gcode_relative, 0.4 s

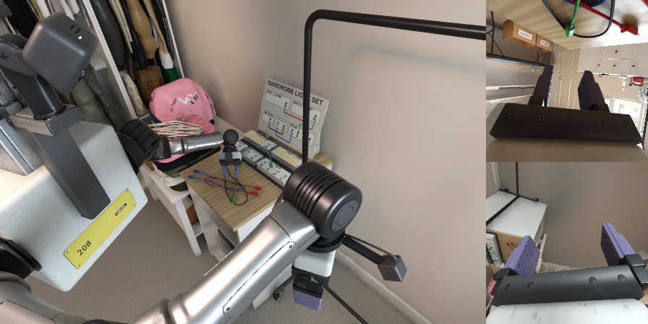R 603 12 496, 0 0 -100, 0 -100 0, 94. L 122 565 104, 27 -72 -64, 94 33 4, 40. Base. Camera 639 -239 937, -38 68 -63, 91 40 -12

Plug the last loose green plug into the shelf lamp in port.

T2 G91 G1 X2.4 Y-5.1 Z-29.3 A-4.3 B0.8 C1.4 S39.7
